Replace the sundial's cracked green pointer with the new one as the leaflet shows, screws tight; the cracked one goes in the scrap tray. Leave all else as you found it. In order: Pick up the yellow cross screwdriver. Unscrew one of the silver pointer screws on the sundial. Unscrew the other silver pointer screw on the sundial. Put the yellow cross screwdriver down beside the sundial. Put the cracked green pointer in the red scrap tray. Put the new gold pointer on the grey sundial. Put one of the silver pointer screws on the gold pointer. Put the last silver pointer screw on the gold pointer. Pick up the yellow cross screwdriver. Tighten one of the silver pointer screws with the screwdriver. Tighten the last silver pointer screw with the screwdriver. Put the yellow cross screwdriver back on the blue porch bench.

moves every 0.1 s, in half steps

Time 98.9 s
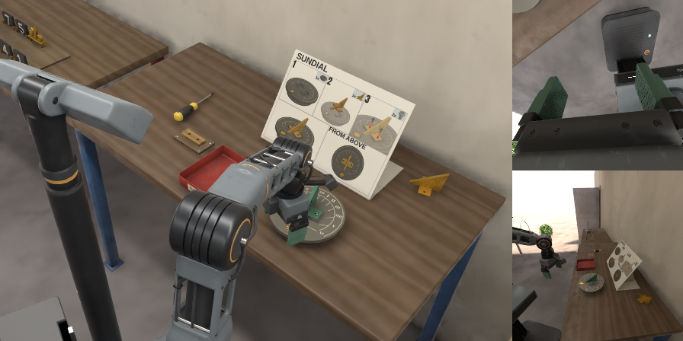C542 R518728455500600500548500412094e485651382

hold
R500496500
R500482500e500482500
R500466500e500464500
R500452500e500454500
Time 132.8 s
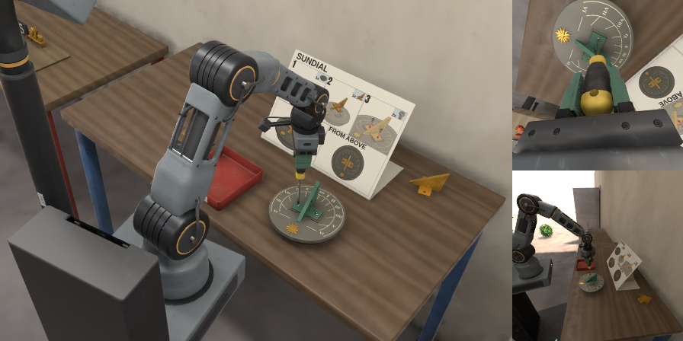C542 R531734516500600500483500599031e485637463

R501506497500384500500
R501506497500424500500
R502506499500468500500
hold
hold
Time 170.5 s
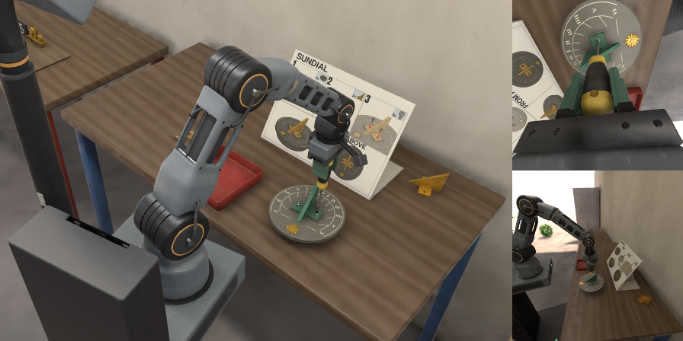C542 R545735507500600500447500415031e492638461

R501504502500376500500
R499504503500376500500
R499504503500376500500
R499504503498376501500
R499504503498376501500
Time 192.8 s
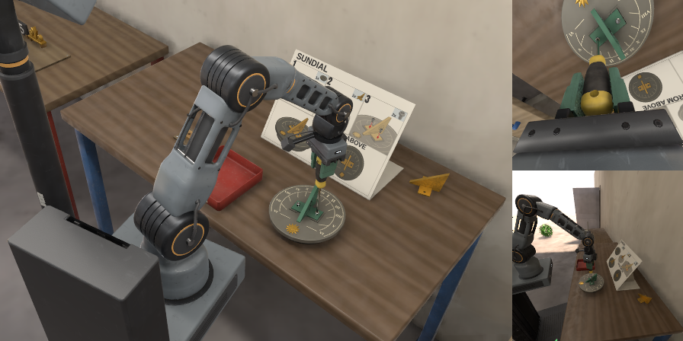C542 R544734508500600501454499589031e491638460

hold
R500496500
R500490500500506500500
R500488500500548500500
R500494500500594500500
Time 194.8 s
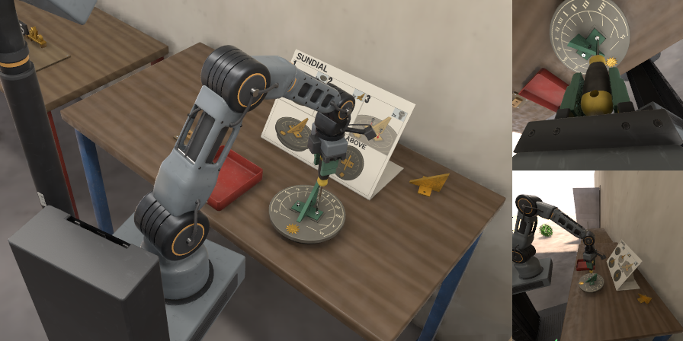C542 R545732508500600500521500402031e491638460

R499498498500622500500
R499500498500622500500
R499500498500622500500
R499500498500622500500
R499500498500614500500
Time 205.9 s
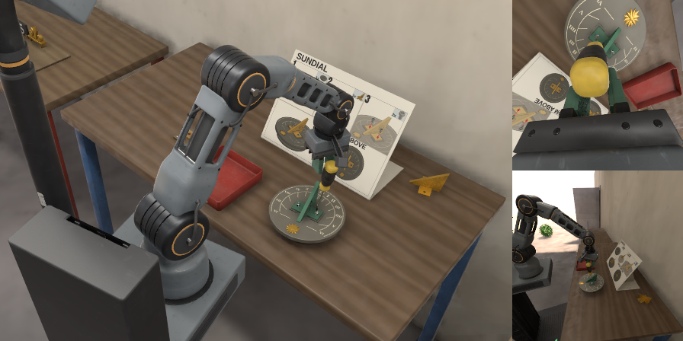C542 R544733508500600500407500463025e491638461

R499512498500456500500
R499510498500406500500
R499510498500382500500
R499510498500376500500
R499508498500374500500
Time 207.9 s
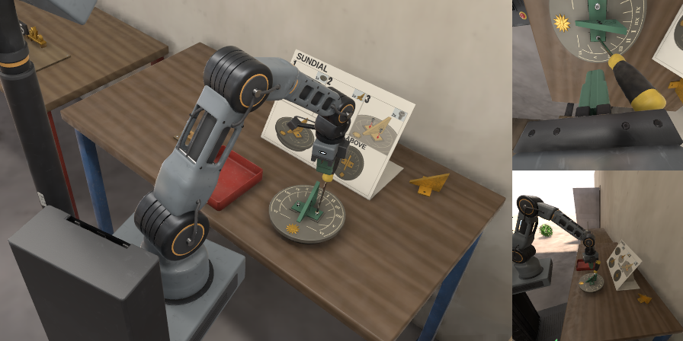C542 R545734508500600500539500592000e492638461

R499498503502378499500
R501500502500386500500
R501500502500426500500
R501500502500470500500
R500500500
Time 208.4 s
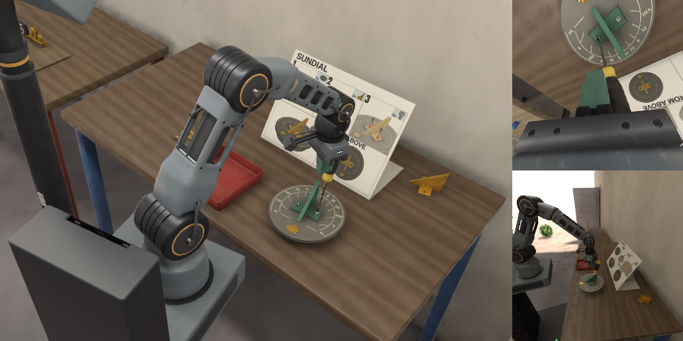C542 R545734508500600500453500589000e492639461

hold
R497500499500502500514
R490498499495506503513
R482496502488510508539
R481496512481516512500
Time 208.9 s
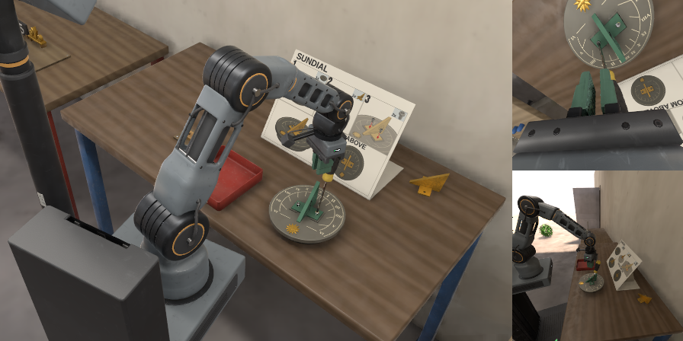C542 R543734508496600495458503591013e491639462

R485496521476520515540
R487494525473522517540
R489494524475520516540
R493496514485512510540
R497500507495504503540
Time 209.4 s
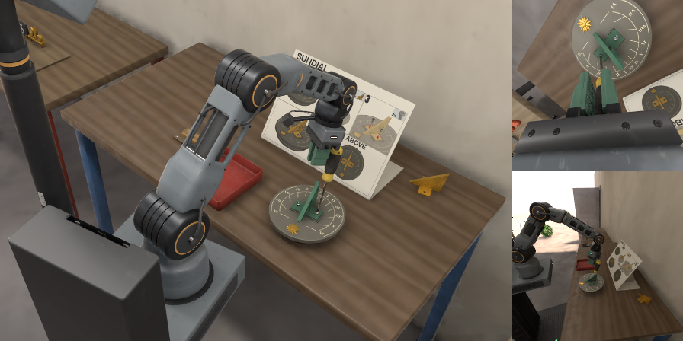C542 R540732514483596478471516594013e496645470

R500500500500502500540
R500500500500500500540
R500500500500500500532
hold
hold
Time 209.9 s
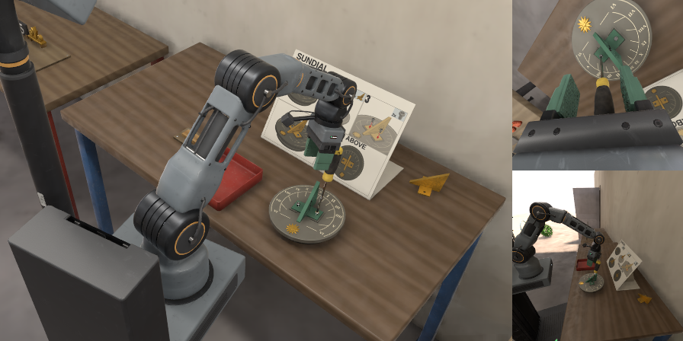C542 R540732514483596478471517594061e496646471

hold
hold
R515504505500500500497
R529508508498500501493
R535512511
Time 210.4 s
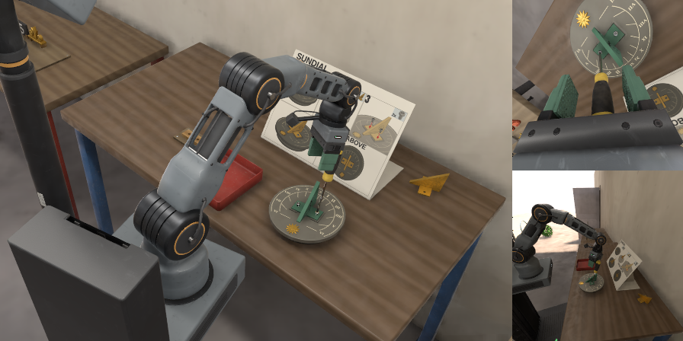C542 R543733515483596478471517594062e498648472

R535512511497500499490
R533510510
R530508509
R520506506
hold
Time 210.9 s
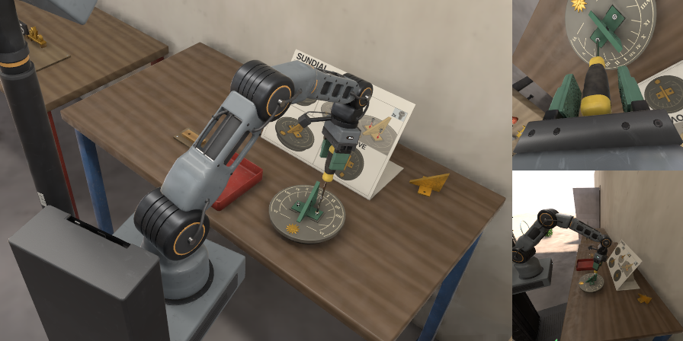C542 R551736517483596476471518594052e503654475

hold
R500500500500500500460
R500500500500500500460
R500500500500500500460
R499500498500500500460
R500500500500500500460
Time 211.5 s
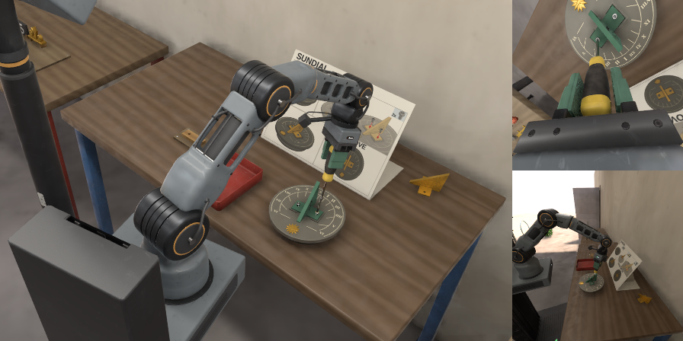C542 R551736517483596476471518594031e503654475

hold
hold
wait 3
R501492502
R501484502501506497500
R498478497499540487500
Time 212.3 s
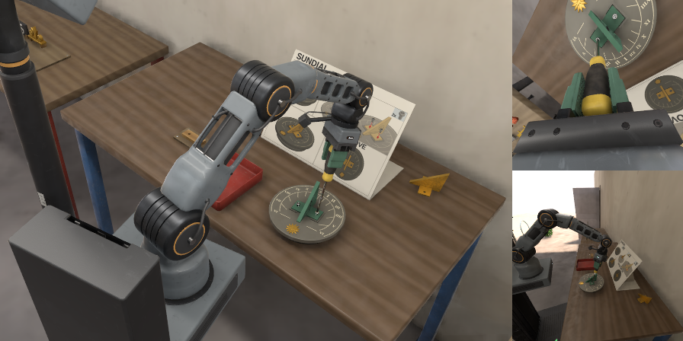C542 R551736517483596476472518594029e503653475

R492472491498578475500
R486484483498598471500
R487490480499602472500
R488492481501604476500
R489494483503604479500
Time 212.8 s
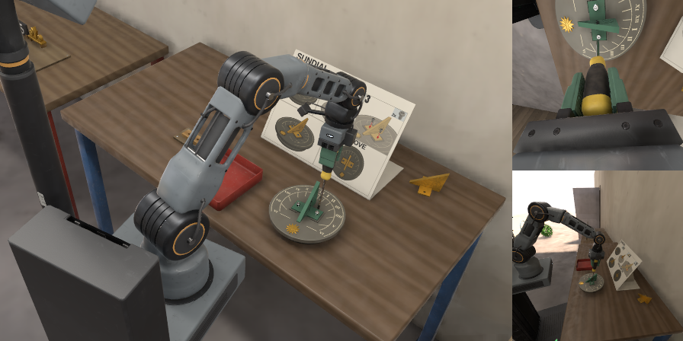C542 R548731513491599487554516583029e497644468

R489496483505604482500
R488498481506604484500
R488498481507604486500
R488498484509606487500
R492498491505606492500
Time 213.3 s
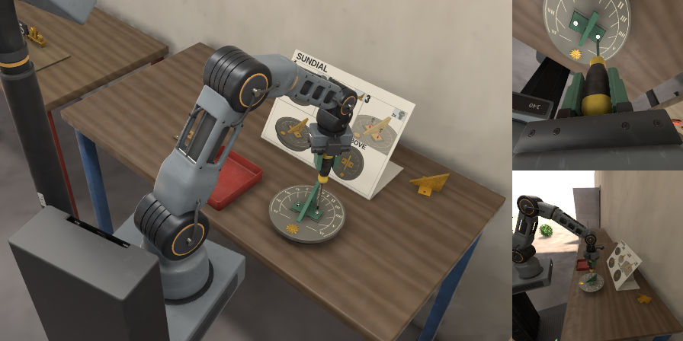C542 R545731509499600499600501505029e491638461

R498498497502606496500
R502500499500604500500
R502500499500604500500
R500500500500606500500
R500500500500606500500
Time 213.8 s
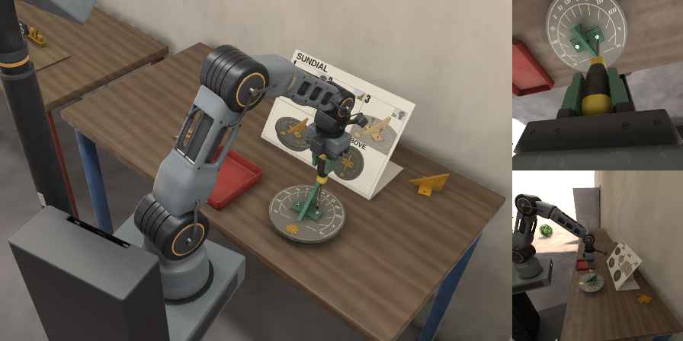C542 R545731508500600500562500421029e490637460

R500500500500606500500
R502502499500606500500
R502500499500604500500
R500500500500598500500
R500498500500564500500
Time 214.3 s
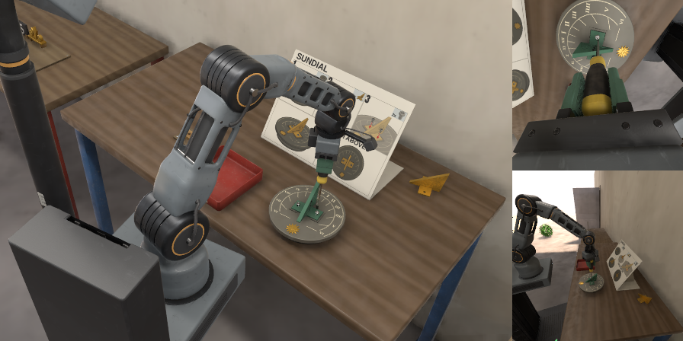C542 R545731508500600500474500403029e490638460

hold
hold
R500500500500500500500
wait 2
R502506499
R504510500
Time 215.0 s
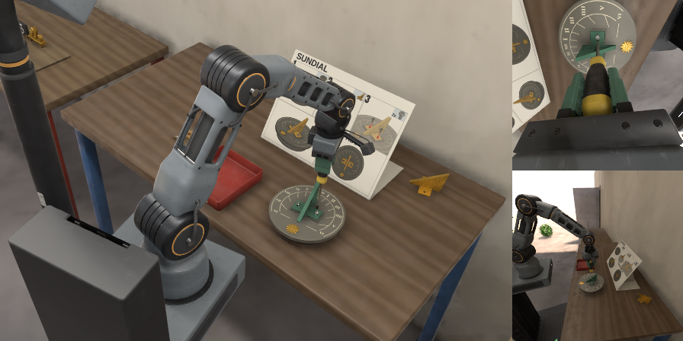C542 R545731508500600500463500407029e491638460

R504510500
R503508501
R500510500
R497514499502492499500
R498512501502452499500
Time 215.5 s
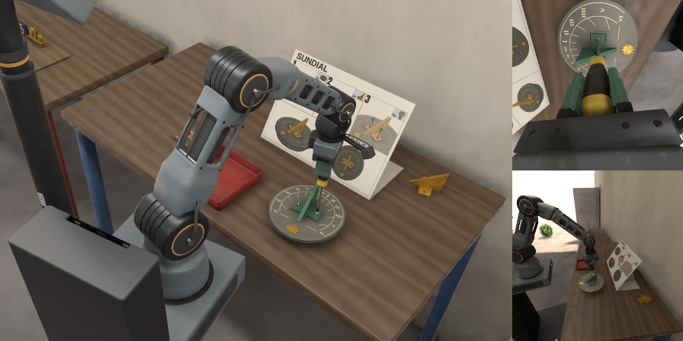C542 R545734508500600500465500406029e492638461

R501508502500406500500
R501508502500382500500
R498508501500376500500
R497506499499376498500
R498506501499376498500
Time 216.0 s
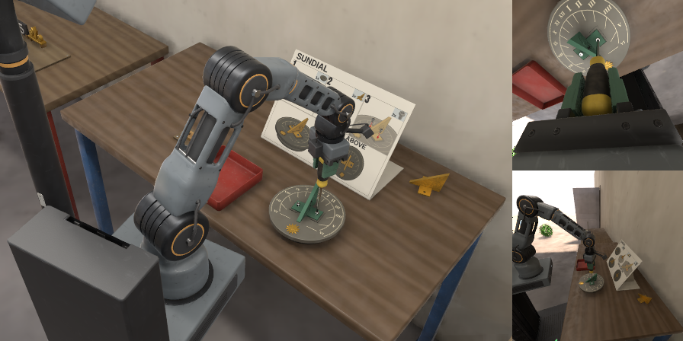C542 R545734508500600501557501418029e492638461

R498506501500372500500
R496506500497370499500
R494506499497370499500
R496506498497370499500
R498504497500368500500
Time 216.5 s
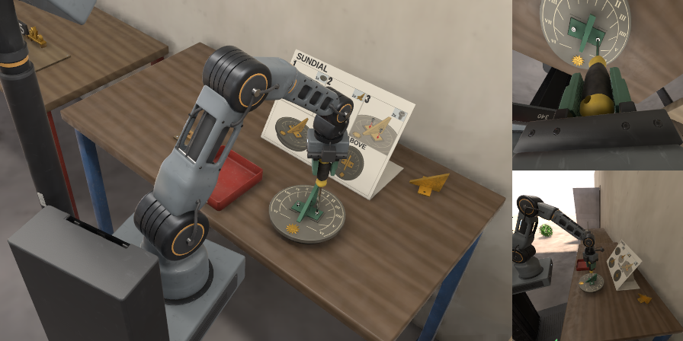C542 R545735508500600500599500513033e491638461

R499504498500368500500
R497502499500370500500
R497502499500372500500
R499502498500370500500
R500502496499372498500
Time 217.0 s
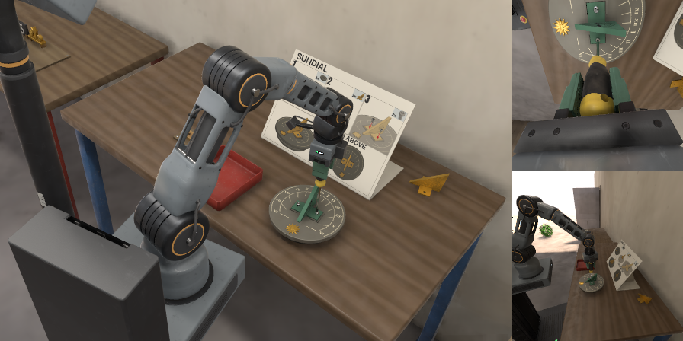C542 R544735508500600501532499595033e491638461

R501502497499372498500
R501502497500378500500
R499502498498422501500
R499502498500468500500
hold
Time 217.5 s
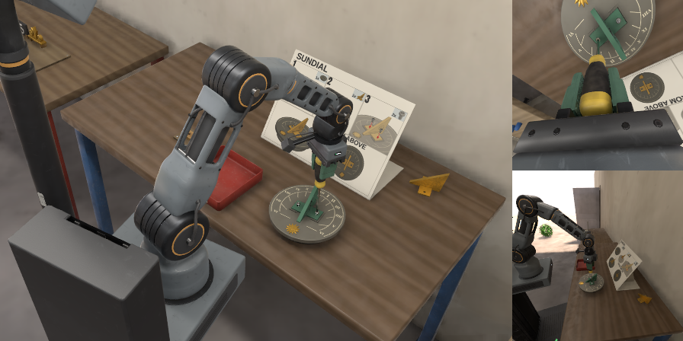C542 R544735508500600500456500590030e491638461

hold
R503502501498514501500
R503502501498536501500
R503504501498572501500
R501504502499602498500
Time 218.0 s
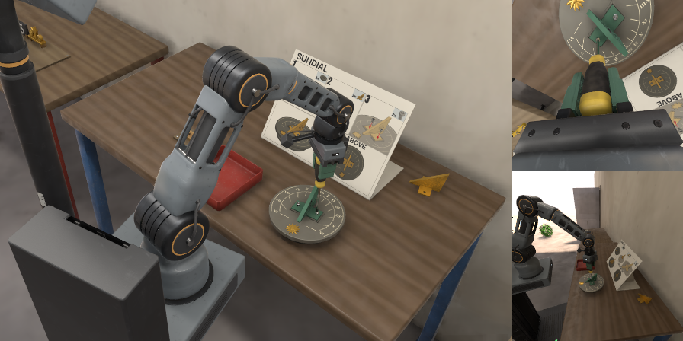C542 R544735508500600501479499598029e491638461

R501504502499618498500
R501504502499620498500
R502504499500622500500
R502504499500622500500
R502504499498622501500
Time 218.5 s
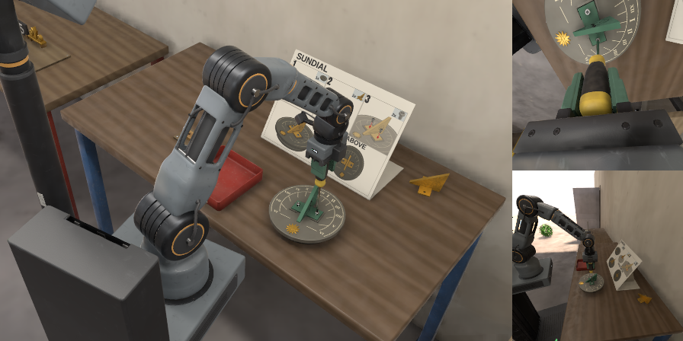C542 R544735508500600501567499574029e491638461

R500504500498622501500
R500504500498622501500
R500504500498622501500
R502504499498622501500
R502504499498622501500
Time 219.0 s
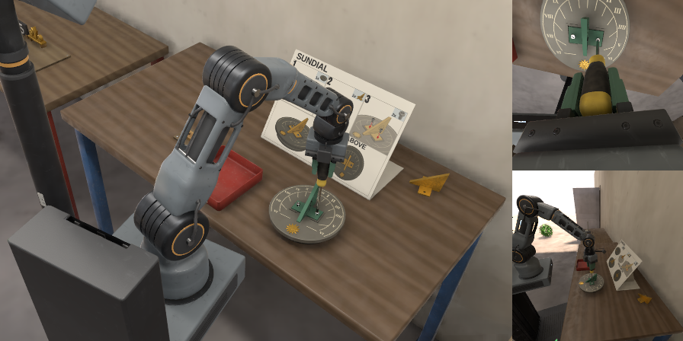C542 R545735508500600501594500466029e491638461

R502504499498622501500
R502504499498622501500
R501504497498622501500
R499504498500622500500
R499504498501624502500
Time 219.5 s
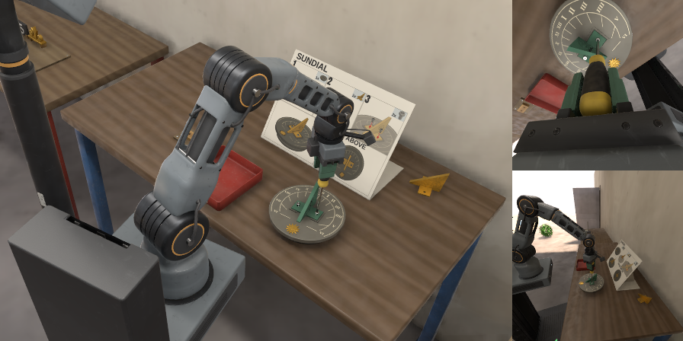C542 R545735508500600501514500401029e491638461

R500504500499624503500
R502506499499622503500
R499506498501622502500
R499506498500622500500
R499506498500622500500
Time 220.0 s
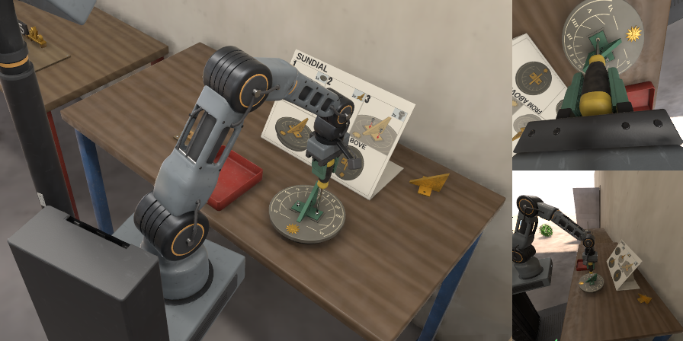C542 R545735507500600500419500441029e492639461

R500506500500622500500
R499506498500622500500
R500506500500622500500
R500504500500614500500
R500504500500574500500
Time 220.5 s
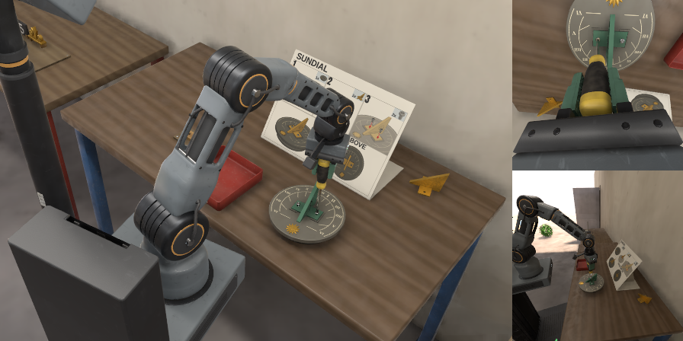C542 R544735508500600500409500541029e492638461

R500504500500532500500
hold
hold
R500504500499452498500
R500506500499402498500
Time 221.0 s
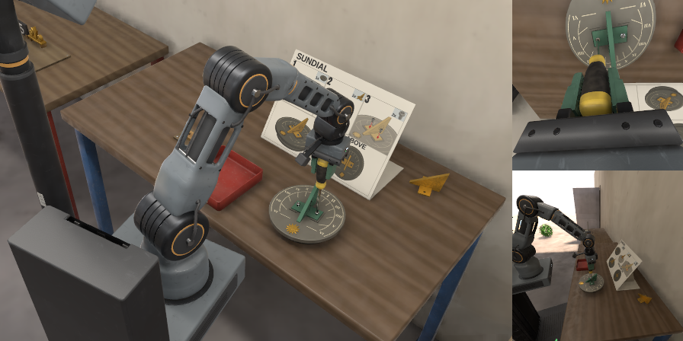C542 R544735507500600500410500543029e492638461

R503504501500378500500
R503504501500378500500
R501504502500378500500
R501504502500376500500
R501504502500376500500
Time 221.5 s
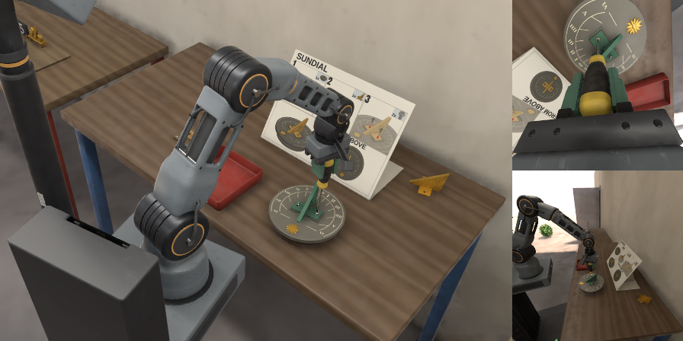C542 R545735508500600500414500448029e492639461

R501504502500376500500
R499504503500376500500
R499504503500376500500
R498504501500376500500
R498504501500376500500
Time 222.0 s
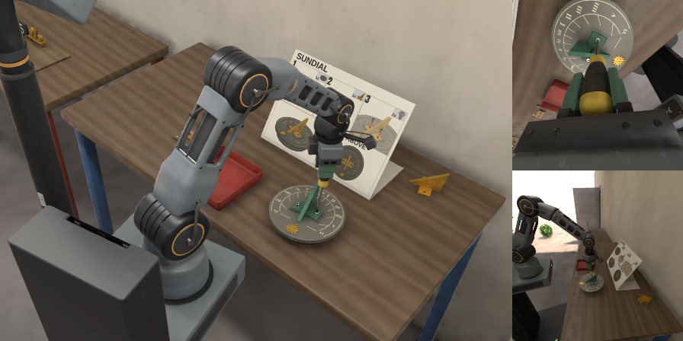C542 R545735508500600500519500402029e492639461

R498504501500376500500
R500504500498376501500
R500504500498378501500
R499504498500376500500
R496504498500376500500
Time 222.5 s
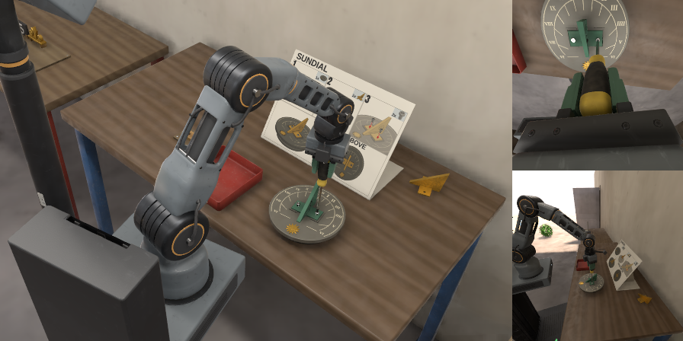C542 R545735508500600501593500463029e492639461

R496504498499378498500
R499504498497378499500
R500504500497376499500
R501504497497376499500
R501504497499376498500
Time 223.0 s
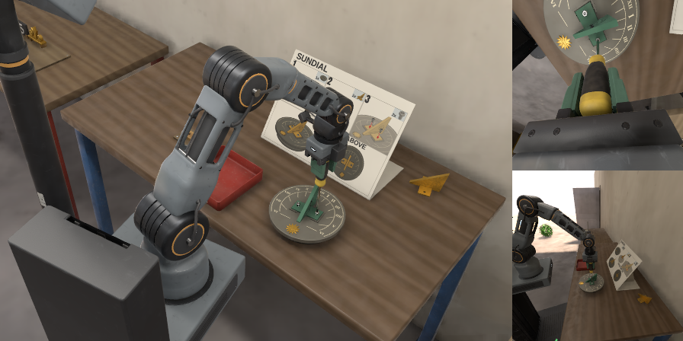C542 R544735508500600500567500574029e491638461

R501504497499376498500
R501504497499376498500
R501504497499376498500
R501506497499384498500
R502506499500426500500
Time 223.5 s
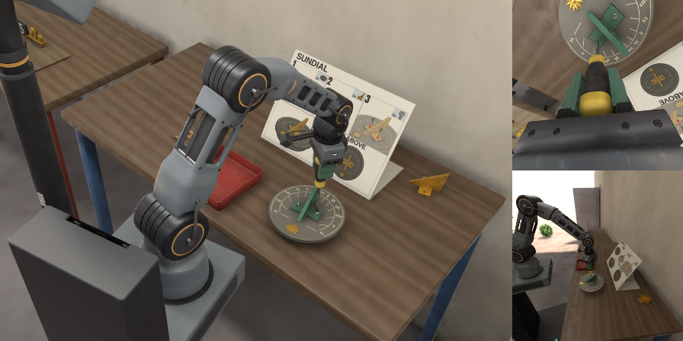C542 R544735508500600501465500594029e491638461

hold
hold
R500506500499500498500
hold
hold
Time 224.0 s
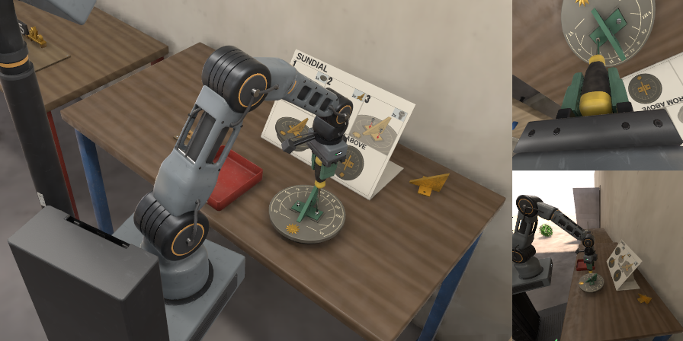C542 R544735508500600501453500588029e491638461

R502506499500492500500
R502506499500486500500
R502506499500488500500
hold
hold
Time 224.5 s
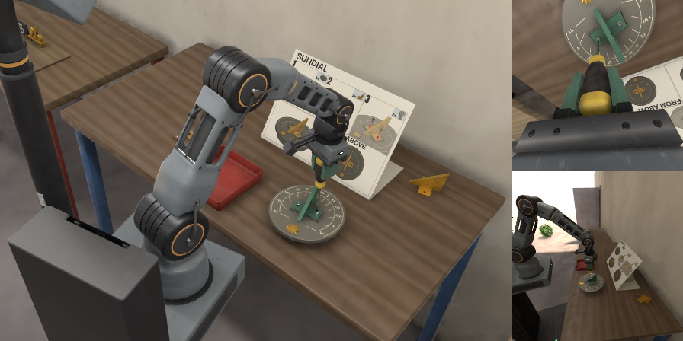C542 R544735507500600501446499584029e491638461

R501498502
R501490502
R500480500
R502476499499504498500
R502482499500516500500
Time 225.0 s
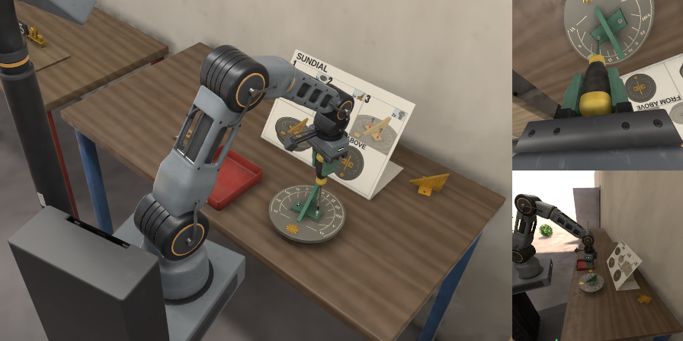C542 R545731507501600500448500585029e490637460

R504486502501528502500
R514484503504538502500
R528480503507548503500
R548490507512570507500
R561502513515592512500
